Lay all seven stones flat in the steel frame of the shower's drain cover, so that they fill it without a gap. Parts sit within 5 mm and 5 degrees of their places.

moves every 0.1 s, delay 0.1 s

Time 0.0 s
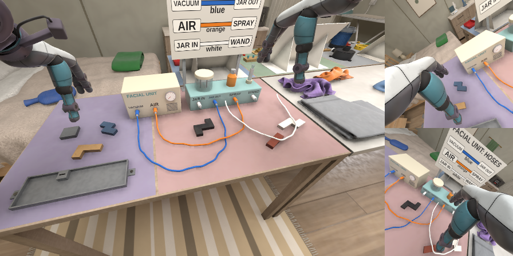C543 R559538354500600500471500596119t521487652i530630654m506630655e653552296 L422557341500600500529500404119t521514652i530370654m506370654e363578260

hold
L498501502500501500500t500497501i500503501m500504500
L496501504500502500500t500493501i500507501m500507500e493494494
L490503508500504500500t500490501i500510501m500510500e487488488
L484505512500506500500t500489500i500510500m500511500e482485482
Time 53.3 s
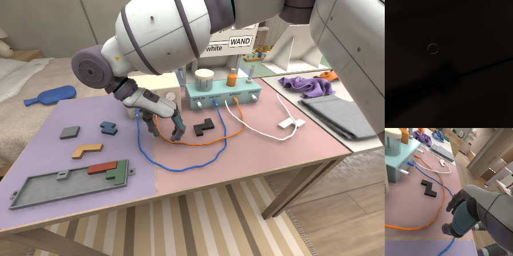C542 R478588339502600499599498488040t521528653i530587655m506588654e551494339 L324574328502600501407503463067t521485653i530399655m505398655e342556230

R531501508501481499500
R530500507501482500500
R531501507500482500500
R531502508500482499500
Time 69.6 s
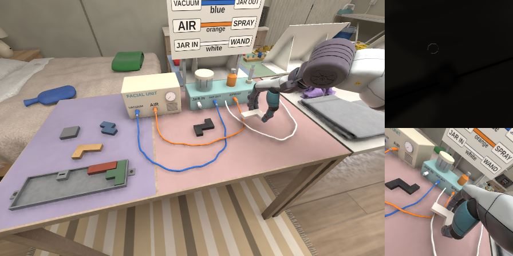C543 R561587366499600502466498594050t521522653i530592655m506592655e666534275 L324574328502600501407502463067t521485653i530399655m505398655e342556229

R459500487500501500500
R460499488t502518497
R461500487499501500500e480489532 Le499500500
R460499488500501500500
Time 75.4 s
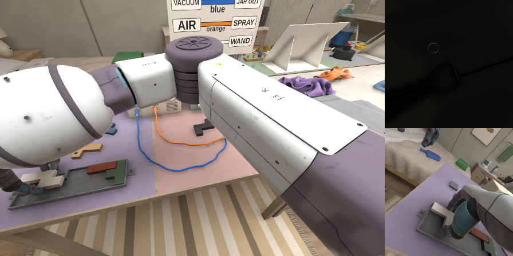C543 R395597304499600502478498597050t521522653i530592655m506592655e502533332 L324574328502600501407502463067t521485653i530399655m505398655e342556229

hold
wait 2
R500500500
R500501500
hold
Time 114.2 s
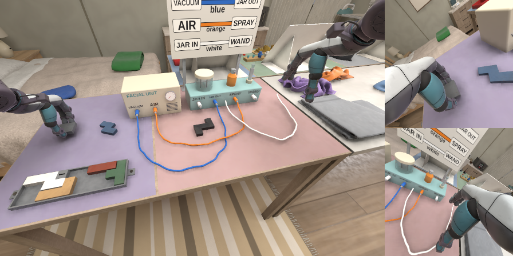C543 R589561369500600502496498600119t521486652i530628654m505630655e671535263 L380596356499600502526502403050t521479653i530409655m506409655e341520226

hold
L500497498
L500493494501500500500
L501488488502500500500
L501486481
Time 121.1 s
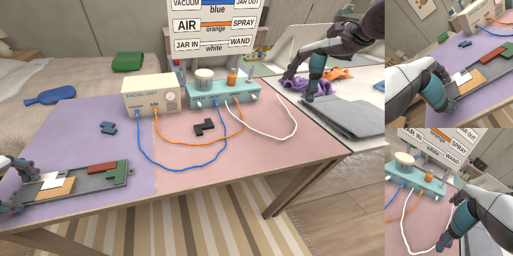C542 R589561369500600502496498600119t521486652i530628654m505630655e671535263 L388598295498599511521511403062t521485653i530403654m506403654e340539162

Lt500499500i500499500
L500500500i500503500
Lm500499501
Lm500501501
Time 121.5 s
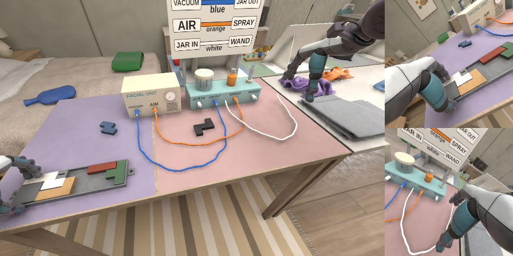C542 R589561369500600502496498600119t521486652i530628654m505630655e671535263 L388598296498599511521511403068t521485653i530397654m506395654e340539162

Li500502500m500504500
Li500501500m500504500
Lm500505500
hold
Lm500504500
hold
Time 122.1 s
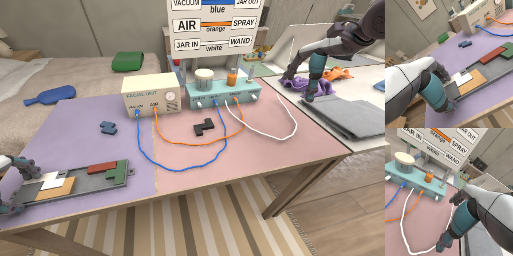C542 R589561369500600502496498600119t521486652i530628654m505630655e671535263 L388598296498599511521511403065t521485653i530400654m506400655e340539162

hold
L500500500498500499500
L500497501497500499500
L499493502496500499500
L499489503496500500500m500499500
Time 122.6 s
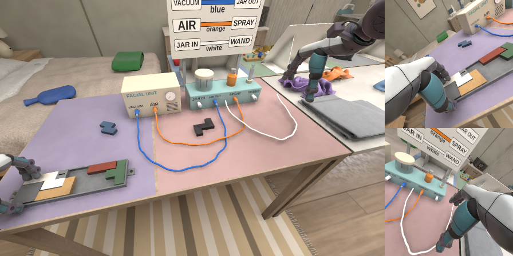C542 R589561369500600502496498600119t521486652i530628654m505630655e671535263 L389597296499600508521508403064t521485653i530400654m506402655e340538163

L499484503497500500500
L499481504497500499500m500498500
L499482504497500499500
L500486504
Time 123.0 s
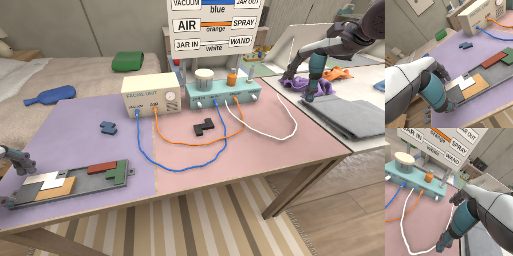C543 R589561369500600502496498600119t521486652i530628654m505630655e671535263 L388592297499600504521504402064t521485653i530400654m506400655e339537166

L500491502499500500500
L500494501
hold
hold
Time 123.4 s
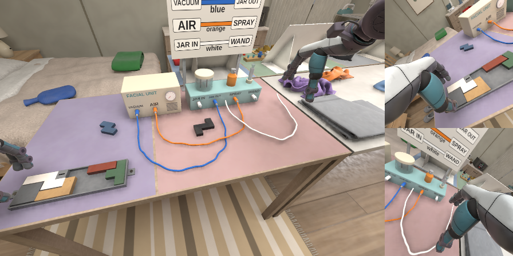C542 R589561369500600502496498600119t521486652i530628654m505630655e671535263 L388587298500600502522502402065t521485653i530400654m506400655e339536168

hold
R497501500500502500500t500503501i500497501m501497500 L497499501t500503500i500496500m500497500
R493502499500504500500t500506501i500493500m501493499 L493498502t500507500i500493500m500493500
R485505499500507500500t500509501i500491500m500490500 L487495504t500510500i500490500m500490500
R479508499500510500500i500492499m500489500 L481492506t500511500i500490500m500489500
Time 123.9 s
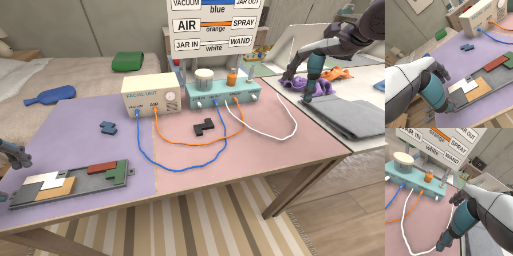C542 R588561369500600502499498600116t522489653i530624655m506627655e670534265 L387587298500600502521502402071t521487653i530396654m506397655e339536168

R470510499500514500500t500505500i500498499m500495500 L473488509t500511500i500489500m500489500
R464512498500517499500t500505500i500498500m500496500 L467486510t500511500i500489500m500489500
R461513498499518499500t500505501i500497501m500499500e478488545 L465486511t500511500m500489500
R461514498499518499500t500501500i500499500 L465487511t500510499i500491500m500489500
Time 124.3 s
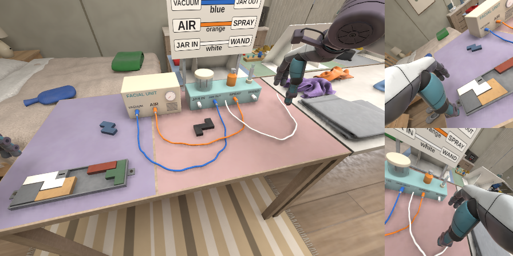C542 R576565369500600502518498598099t522498653i530617654m506618654e666532276 L376582301500600502521502402099t521501653i530382655m506382655e339536167

R461514499500518500500t500501500m500499500e471487548 L466486512t500509499m500491500e500498500
R461516498500518500500 L467487513i500495499
R462513498500518499500 L466485514i500497499
R462514498499518499500 L465485513
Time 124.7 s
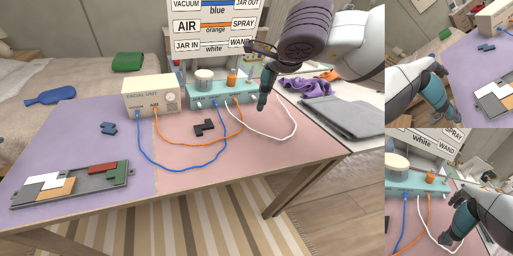C542 R560571368500600502544498590095t522500653i530616654m506616655e654528296 L362577306500600502521502402119t521513652i530373654m506371655e339535169

R461514499499518500500 L465485511
R460514499499519500500e454489545 L465485510
R461513499499519499500e451479540 L464485511500501501500e499499504
R463511499499518499500e450473535 L464484512e499498506
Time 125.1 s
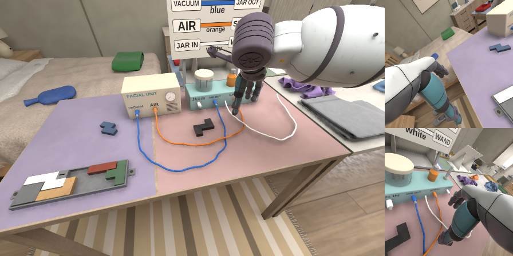C543 R546577367500600502564499577095t522500653i530616654m506616655e636525315 L349571311500600502521502402119t521514652i530372654m506370655e338533172

R464510499499518500500e450472530 L464485512500500500500
R466510499500518500500e450472526 L466487511
R466510499500518500500e448471523 L471489509
R465511499499518500500e447472520 L477492506
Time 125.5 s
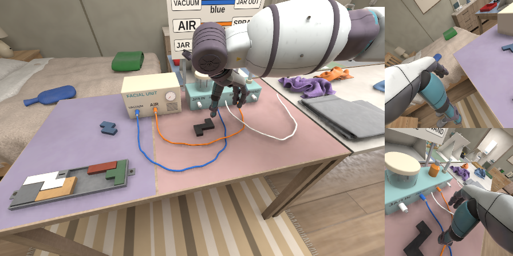C543 R529582366501600501584499554095t522500653i530616654m506616655e616513328 L332564316500600502520502402119t521514652i530372654m506370655e337531177

R465510500499518500500e445471516 L484494504
R466511500500517500500e447475513 L491497503
R475513500500513500500e459481508
R487517500500507500500
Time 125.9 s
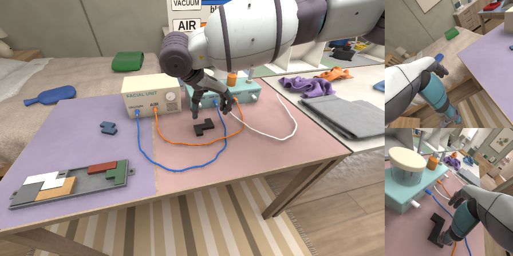C543 R515587366501600500595499530095t522500653i530616654m506616655e594502335 L325562318500600502521502402119t521514652i530372654m506370655e337530180

R497517500500503500500 L501500499
R500511501
R500506501
hold
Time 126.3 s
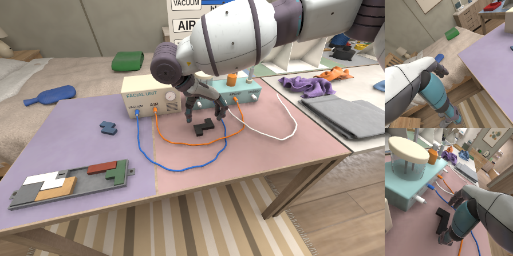C543 R511592366501600501597499523095t522500653i530616654m506616655e587502337 L325561318500600502521502402119t521514652i530372654m506370655e337530180

hold
hold
hold
hold
hold
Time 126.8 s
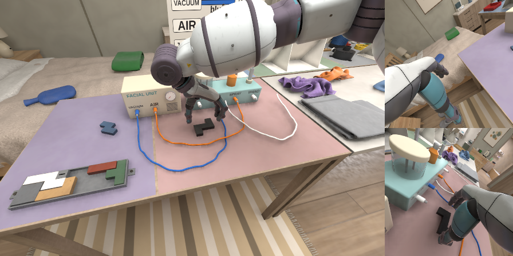C543 R511593366501600501597499524095t522500653i530616654m506616655e587502337 L325561318500600502521502402119t521514652i530372654m506370655e337530180

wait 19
R500501499
R500502499
R501504500
R502506501
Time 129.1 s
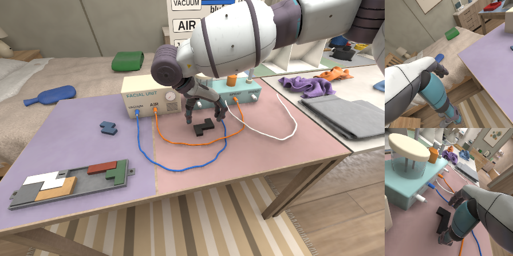C542 R511594366501600501597499524095t522500653i530616654m506616655e587502337 L325561318500600502521502402119t521514652i530372654m506370655e337530180

R501508501e499501501
R500510500
R500510500
R500512500
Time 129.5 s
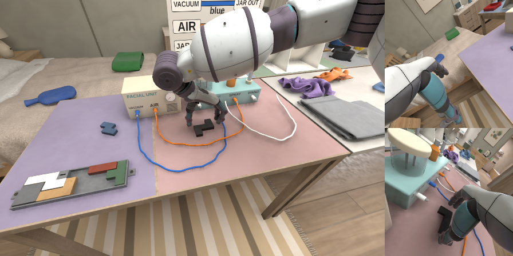C542 R511598367501600500597499524095t522500653i530616654m506616655e586504338 L325562319500600502521502402119t521514652i530372654m506370655e337530180

R500509501
R500507500
R500504500 L500500500
R500503500
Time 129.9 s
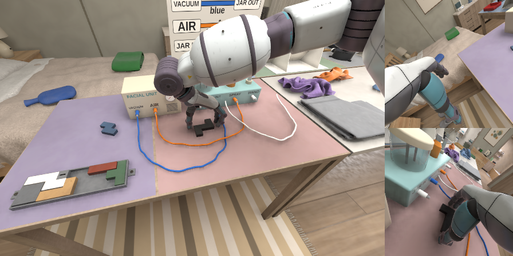C543 R511602367501600500597499524095t522500653i530616654m506616655e586506339 L325562318500600502521502402119t521514652i530372654m506370655e337530180

hold
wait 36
Ri500498500m500499500
Rt500504500i500494500m500496500
Rt500507500i500491500m500492500
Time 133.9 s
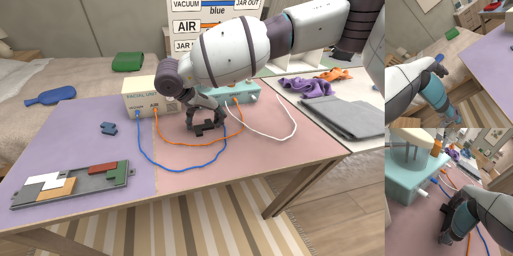C543 R511602367501600501597499524095t522500653i530615654m506616655e586507339 L325562318500600502521502402119t521514652i530372654m506370655e337530180

Rt500510500i500494500m500490500
Rt500510500i500494500m500495500
Rt500499500i500499500m500499500
Rt500503500i500495500m500499499
Rt500510500i500491500m500496499
Rt500517499i500488500m500494499
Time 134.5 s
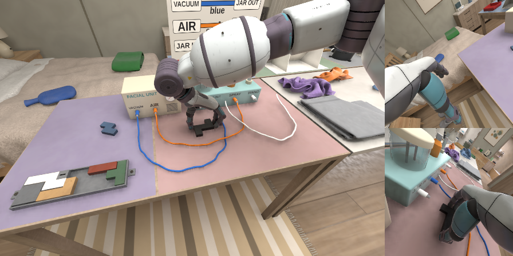C543 R511602367501600501597499524080t522507653i530607654m506608654e586507339 L325562318500600502521502402119t521514652i530372654m506370655e337530180

Rm500495500
Rt501518499i500488500m500493500
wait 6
R500498500
R500496500
R500493500
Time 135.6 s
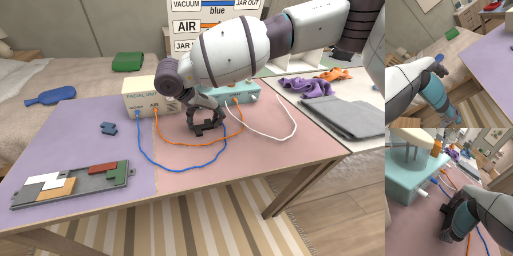C543 R511602367501600501597499524078t522508653i530606655m506607655e586507339 L325562318500600502521502402119t521514652i530372654m506370655e337530180

R500490500
R500488500
R500489500
R500491500
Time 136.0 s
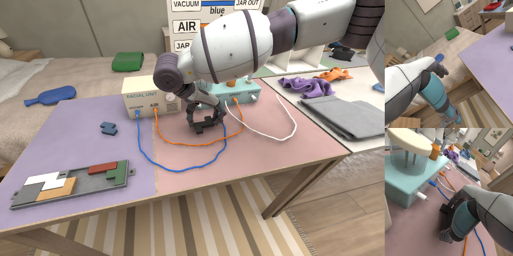C543 R511599367501600501597499524078t522508653i530606655m506607655e587505338 L325562318500600502521502402119t521514652i530372654m506370655e337530180

R500494500
hold
R500498500
hold
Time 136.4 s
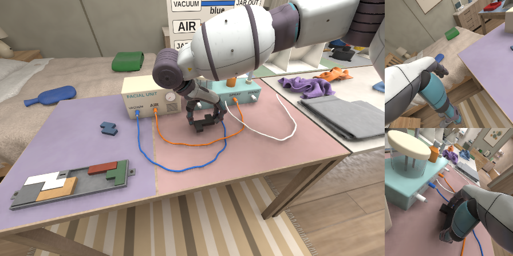C543 R511596367501600501597499524078t522508653i530606655m506607655e587504338 L325562318500600502521502402119t521514652i530372654m506370655e337530180

hold
R500500499
hold
hold
hold
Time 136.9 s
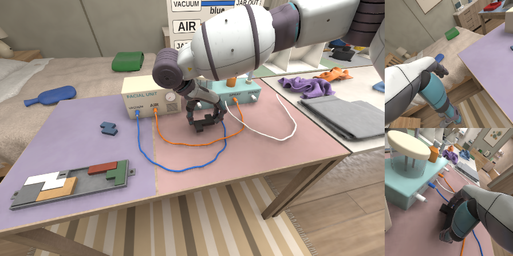C543 R511596367501600501597499524078t522508653i530606655m506607655e587504338 L325562318500600502521502402119t521514652i530372654m506370655e337530180

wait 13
Rt502518499i499488499
hold
hold
hold
hold
hold
hold
hold
hold
hold
hold
Rt500518500i500488500
hold
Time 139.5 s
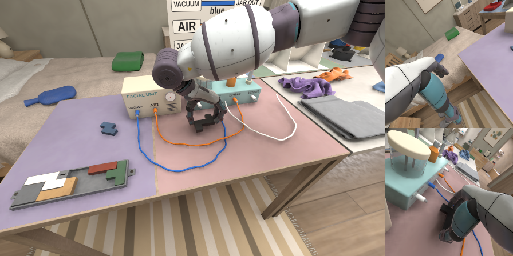C543 R511596367501600501597499524078t523508653i530606654m506606655e587504338 L325562318500600502521502402119t521514652i530372654m506370655e337530180

hold
hold
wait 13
R499497499
R497493496500499500500e498493498
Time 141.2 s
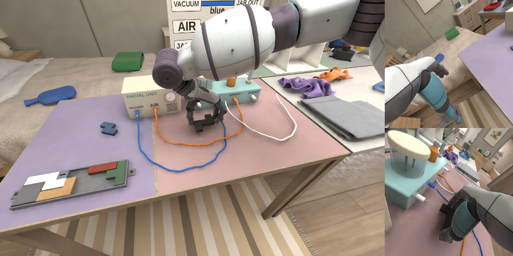C543 R511596367501600501597499524078t522508654i530606654m506606655e587504338 L325562318500600502521502402119t521514652i530372654m506370655e337530180

R493487492500497500500
R489483488500495500500
R481484484500491500500t499518499
R475489480499487500500
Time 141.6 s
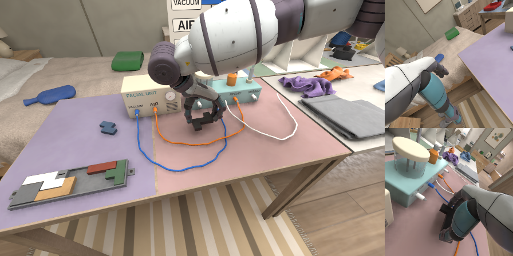C543 R510591364501600501596499526078t522508654i530606655m506606655e586499337 L325561318500600502521502402119t521514652i530372654m506370655e337530180

R471495478499485500500e480491502
R470498479500485500500
R471500480500485500500
R471502481500484500500
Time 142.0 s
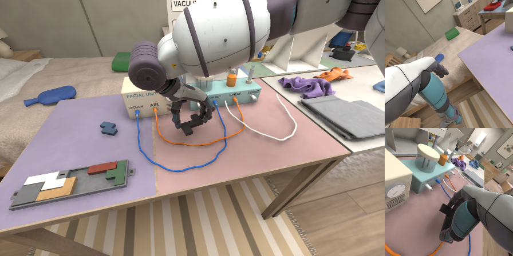C543 R497588355501600501589499546078t521508653i530606655m506607655e578497338 L325562319500600502521502402119t521514652i530372654m506370655e337530180

R471500481500484500500
R470499480500484500500e478495501
R470499480499485501500
R470500481499485501500
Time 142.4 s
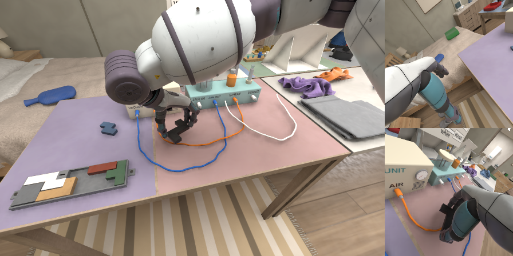C543 R485588347502600501575498566078t521508653i530606655m506607655e568495338 L325562318500600502521502402119t521514652i530372654m506370655e337530180

R470500480500484501500e477496500
R470499479500484500500
R470498479500485500500
R471499479500485501500t502518499
